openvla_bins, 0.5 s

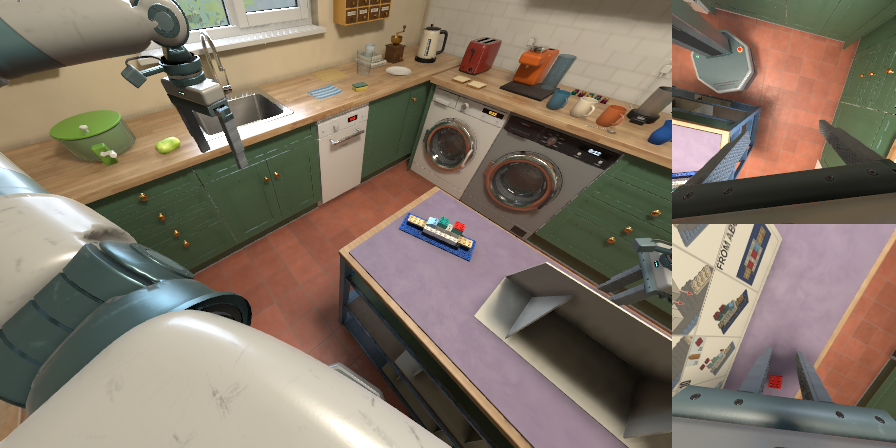R 736 196 610, 0 63 78, 56 -64 52, 43. L -289 -177 570, 0 63 77, -86 -39 32, 128. Base. Camera 1534, 0 -63 -78

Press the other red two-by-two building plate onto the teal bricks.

172 163 115 128 128 128 85 128 128 128 128 128 128 255 128 128 128
